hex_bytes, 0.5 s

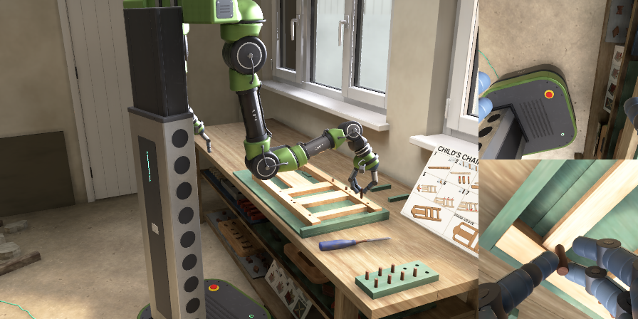R 442 671 1578, -3 100 9, -93 -6 35, 7, tips 0 -8 146, 12 20 147, -12 11 146. L -229 660 2079, -1 100 0, 95 1 31, 111, tips 0 65 146, 12 -63 147, -12 -63 147. Base. Camera 774, -1 32 95, 100 3 0

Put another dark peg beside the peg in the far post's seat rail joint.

3D89B58B27CB84644DFFF8008008008008008008008008008008008008008008001EB800800800800800800800800800800800800
